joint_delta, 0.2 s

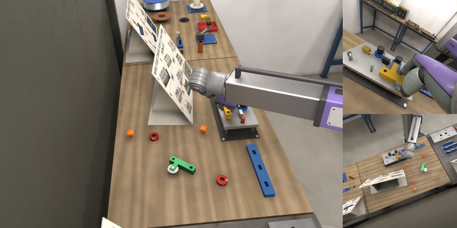R joints 42 85 240 -33 -110 146, 462 -523 104, -7 -23 -97, -99 13 4, 0, tips 15 32 122, 16 63 122, 7 32 70, -8 29 64, -17 31 56. Torso joints 708. Base. Camera 815 267 834, -12 -74 -67, -98 20 -5

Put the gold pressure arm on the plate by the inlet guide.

R499498500500501501499t505535482i508462481m500500500r499501499l500500500
